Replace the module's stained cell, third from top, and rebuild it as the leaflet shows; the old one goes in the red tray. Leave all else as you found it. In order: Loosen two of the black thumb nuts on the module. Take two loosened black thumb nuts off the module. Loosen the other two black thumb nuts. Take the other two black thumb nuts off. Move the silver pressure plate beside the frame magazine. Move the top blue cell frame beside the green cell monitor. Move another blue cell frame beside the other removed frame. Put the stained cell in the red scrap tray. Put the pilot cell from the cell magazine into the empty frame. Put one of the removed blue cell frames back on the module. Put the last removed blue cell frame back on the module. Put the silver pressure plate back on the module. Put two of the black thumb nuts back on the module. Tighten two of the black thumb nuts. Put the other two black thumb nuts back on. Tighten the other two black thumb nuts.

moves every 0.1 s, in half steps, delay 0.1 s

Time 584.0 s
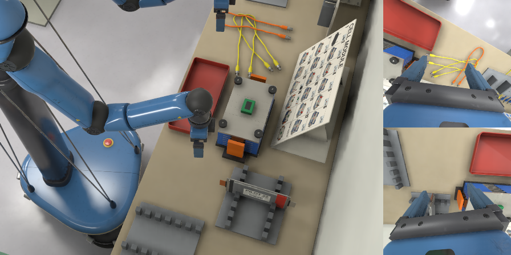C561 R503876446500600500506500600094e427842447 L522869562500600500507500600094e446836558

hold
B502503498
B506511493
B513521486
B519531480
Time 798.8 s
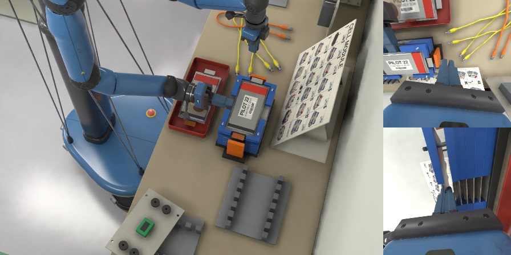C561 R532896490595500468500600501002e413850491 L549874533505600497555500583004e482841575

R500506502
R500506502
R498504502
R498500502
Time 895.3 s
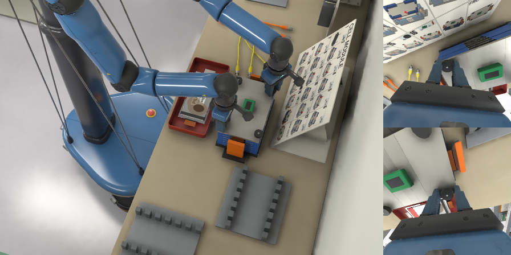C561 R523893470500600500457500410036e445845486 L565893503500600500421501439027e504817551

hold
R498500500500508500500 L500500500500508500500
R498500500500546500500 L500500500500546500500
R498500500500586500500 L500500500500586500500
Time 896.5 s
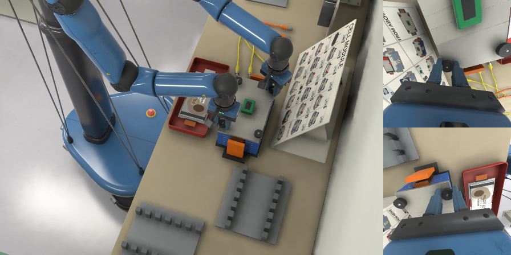C561 R522893469500600500416500554027e445845486 L565893503501600500449500586026e504817551

R504500502500608498500 L498500500500608500500
R504500502500606498500 L498500500502608500500
R504500500500606498500 L498500500502608500500
R504500500500608498500 L498500500502608502500
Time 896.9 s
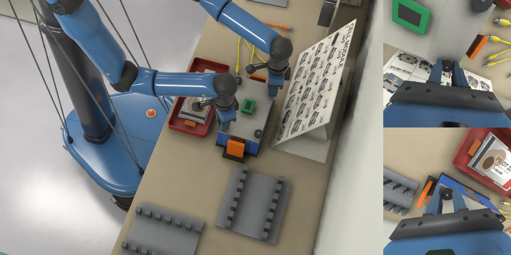C561 R522893470500600500483500599027e445845486 L565893503501600500529500596026e504817552

R504500500500608498500 L498500500502608502500
R504500500500608498500 L498500500502608500500
R504500498500608498500 L498500500502608500500
R504500498498608498500 L498500500502608500500
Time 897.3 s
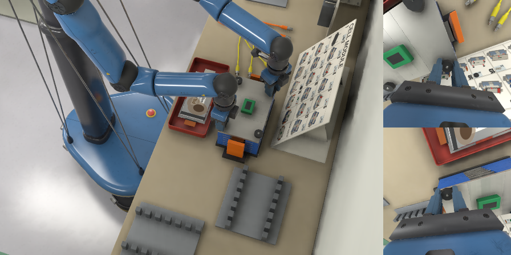C561 R522893470500600500561500579027e445845486 L565893503501600499590500543026e504817552

R504500498498608500500 L500500500502608500500
R504500498500608500500 L500500500502608500500
R504500496500608500500 L500500500502608500500
R502500496500608500500 L500500500502608500500
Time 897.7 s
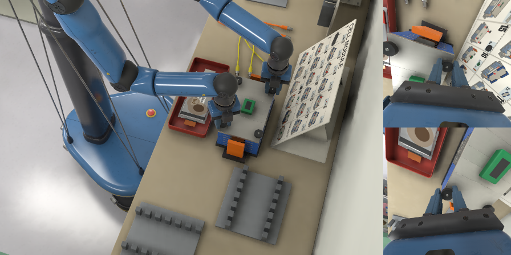C561 R522893470500600500600500508027e445845486 L565893503500600500593500463026e505816551

R502500496500608500500 L500500500502606500500
R502500496500608500500 L500502500502608500500
R500500496500608500500 L500502500500608500500
R500500496500608500500 L500502500500608500500
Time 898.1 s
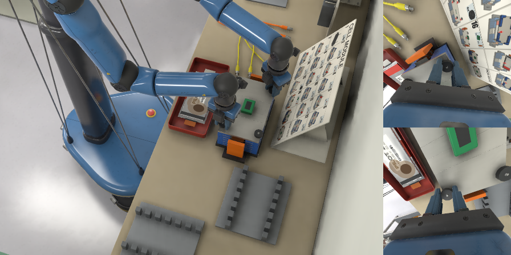C561 R522893470500600500574500432027e445845486 L565893503500600500535500407026e505816551

R500500498500608500500 L500502500500608500500
R500500498500602500515 L500502500500600500515
R498500498500562500510 L500502500500562500511
R498500498500520500500
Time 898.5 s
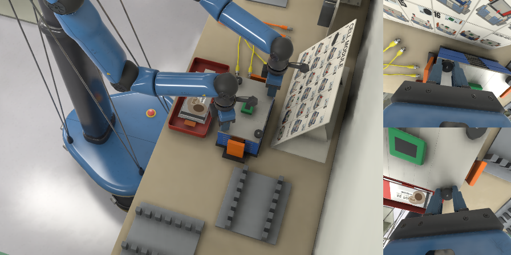C561 R523893470500600500507500400027e445845486 L565893503500600500462500408026e504817551

R498500498500504500500
hold
R500500500
L500498500
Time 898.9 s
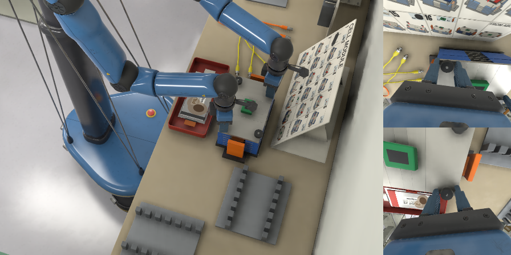C561 R522893470500600500502500400037e445845486 L565894503500600500458500409037e504816551

hold
hold
R500500500500454500500 L498500500500454500500
R500500500500408500500 L500500500500408500500
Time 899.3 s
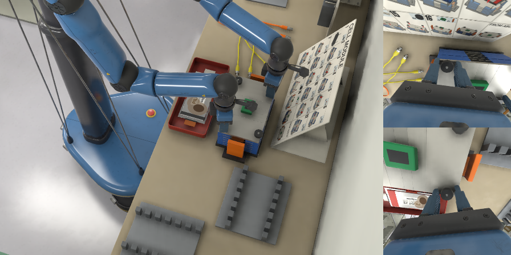C561 R522894470500600500517500401037e445845486 L565893503500600500472500404037e504817551

R500498500500394500500 L500498500500394500500
R500498500500392500500 L500498500500394500500
R500500500498392500500 L498500500500394500500
R500500500498392500500 L500500500500392500500
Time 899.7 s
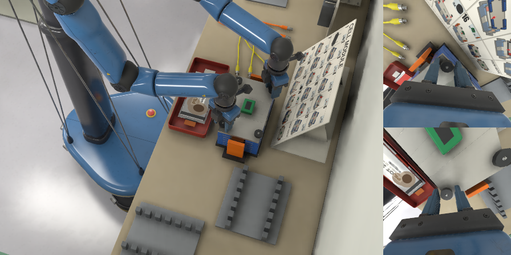C561 R523893470500600500584500446037e445845486 L565893503500600500551500414037e504817551

R498500500500392500500 L500500500500392500500
R498500500500392500500 L500498500500392500500
R500500500500392502500 L498498500500392500500
R500498500500394502500 L498500500500394500500
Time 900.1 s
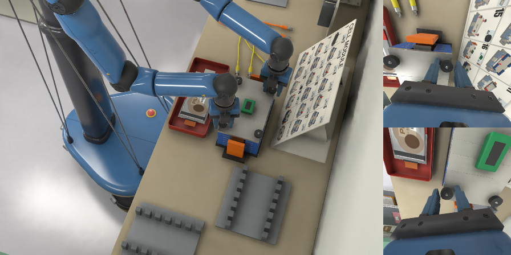C561 R522894470500600500597500526037e445845486 L565893503500600500598500480037e504817551

R500498500500394500500 L500500500500394500500
R500500500500392500500 L500498500500392500500
R500500500500392500500 L500498500500392500500
R500498500500392500500 L500500500500392500500
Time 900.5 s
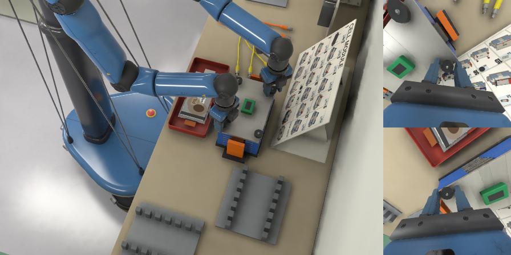C561 R523894470500600500547500588037e445845486 L565893503500600500581500558037e504817551

R498500500500392500500 L500500500500392500500
R498500500500392500500 L498500500500392500500
R500500500498392500500 L500500500500394500500
R500498502498392500500 L500500500500392500500
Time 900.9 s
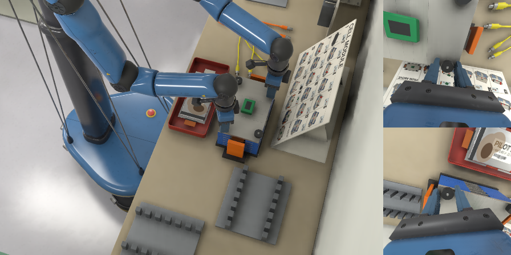C561 R522894470500600500466500594037e445845486 L565894503500600500512500599037e505816551

R500498502500392502500 L500498502500392498500
R500500500500392502500 L498498502500392498500
R500500500500394500500 L498500500498394500500
R498500500500394500500 L500500500498392500500
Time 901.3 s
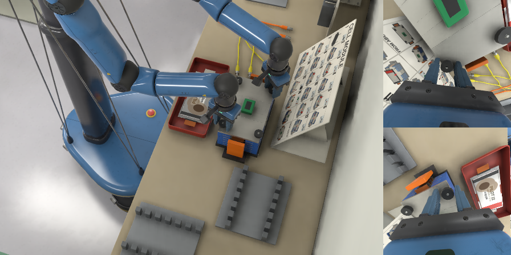C561 R522893470500600500408500539037e445845486 L565893503500600500435500576037e504817551

R498500500500392500500 L500500500500392500500
R500498500500392500500 L500498500500394500500
R500498500500392500500 L500498500500392500500
R500500500500392500500 L500500500500392500500
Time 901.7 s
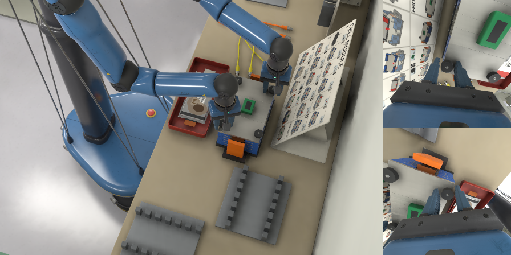C561 R522893470500600500409500458037e445845486 L565893503500600500400500503037e504817551

R500500500500392500500 L500500500500392500500
R500500500500400500500 L500500500500400500500
R500498500500440500500 L500498500500440498500
R500498500500480500500 L500498500500480498500
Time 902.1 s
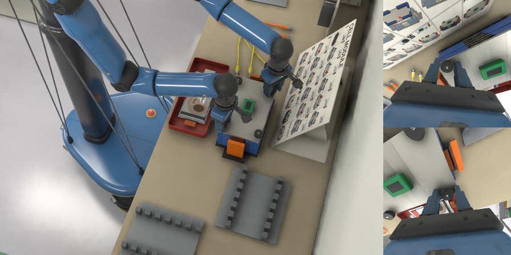C561 R522893470500600500455500411037e445845486 L566893503500600500420500440037e504817551

L498500500
R498500500500500500463 L498500500500500500463
hold
hold
hold
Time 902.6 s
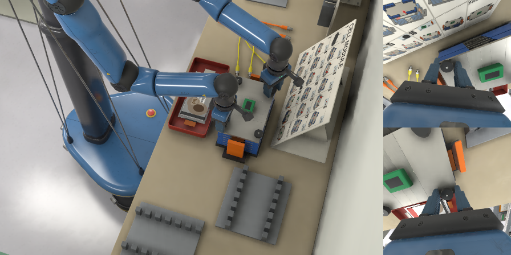C561 R522893470500600500457500410029e445845486 L565893503501600500421501439036e504817551

hold
hold
R500500500500508500500 L500498500500508500500
R500500500500546500500 L500498500500546500500
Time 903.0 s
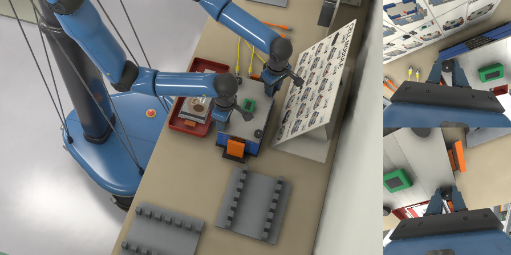C561 R522893470500600500454500411026e445845486 L565893503501600500419501441028e504817551

R500500500500586500500 L500498500500586502500
R500500500500602498500 L500498500500602502500
R500500500500604498500 L500498498500604500500
R500500500500606500500 L500498498500606500500
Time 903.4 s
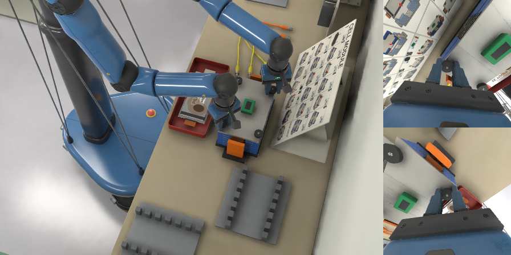C561 R522893470500600500407500463026e445845486 L565893503501600500400501509028e504817551

R500500500500606500500 L498498498500606502500
R500500502500606500500 L498498500500606500500
R502500502500606500500 L498498500500606500500
R502500502500606500500 L498498500502606500500
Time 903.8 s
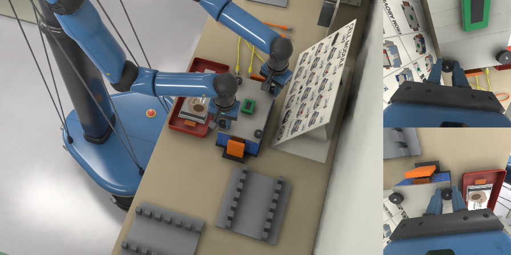C561 R522894470500600500410500543026e445845486 L566894503501600500438501579028e504817552

R502500500500606498500 L498498498502606500500
R502498500500606498500 L498498498502606502500
R502498500500606498500 L498498500502606502500
R504498500500606498500 L498498500502606500500
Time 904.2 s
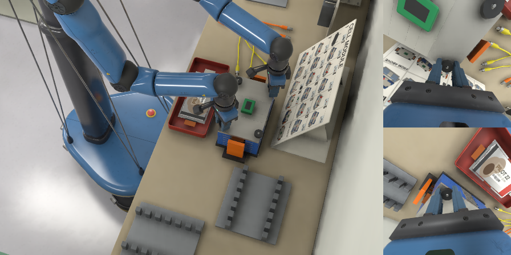C561 R522894470499600500470500595026e445845486 L566894503501600500515500599028e504817551

R504498500500606498500 L498498500502606500500
R504498500500606498500 L498498500502606500500
R504498500500606498500 L498498500502606500500
R504498498500606498500 L498498500502606500500
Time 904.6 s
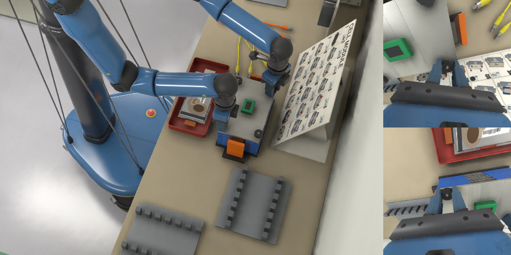C561 R522894470499600500548500588026e445845486 L565894503500600499582500557028e504817552

R504498498498606498500 L498498500502606500500
R502498498498606498500 L498498500502606500500
R502498498498608498500 L498498500502608500500
R502498498500610498500 L500498500500608500500
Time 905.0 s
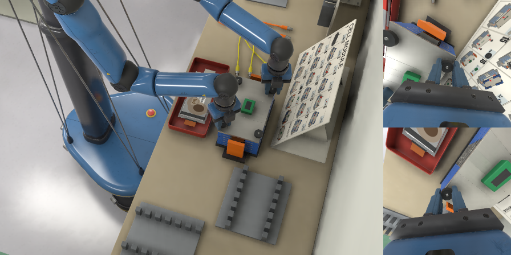C561 R522894470500600500596500527026e445845486 L565894503500600500598500480027e504816551

R502498498500610498500 L500498500500606500500
R502498500500610498500 L500498500500608500500
R502498500500610500500 L500498500500610500500
R502498500500612500500 L500498500500610500500
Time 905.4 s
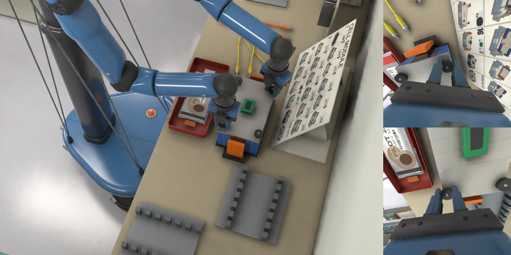C561 R522894470500600500586500449028e445845486 L565894503500600500554500416026e505816551

R502498500500606498500 L500498500500604500500
R502498500498568498500 L500498500500568500500
hold
R500498498500506500500
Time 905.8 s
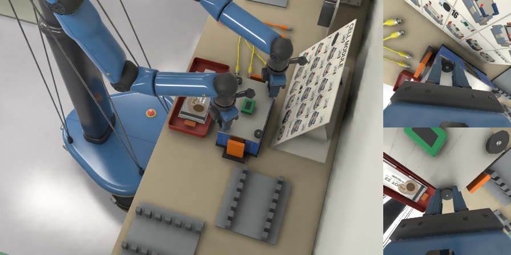C561 R522894470500600499551500414027e445845486 L565893503500600500509500400028e505816551

hold
hold
R500498498500542500500
R500498498500578500500
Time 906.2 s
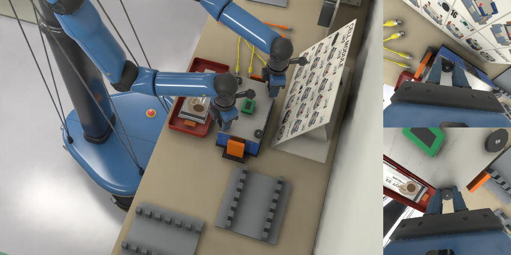C561 R522894470500600500539500408027e445845486 L565893503500600500508500400028e504816551

R502498500500558498500
R502498500500526498500
hold
hold
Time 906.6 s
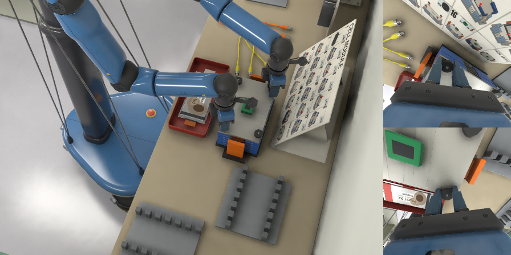C561 R522894470500600500516500401027e445845486 L565893503500600500508500400028e504816551

R500500498500504500515 L500498500500502500514
R500500498500504500510 L500498500500502500509
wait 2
R498500500
hold
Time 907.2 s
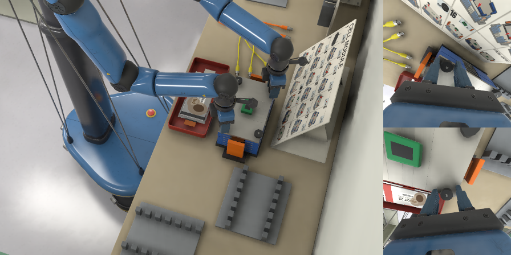C561 R523894469500600500514500401038e445845486 L566893502500600500507500400037e505816551

hold
hold
hold
R500494500 L498496500
R500488500500500500540 L498490500500500500540
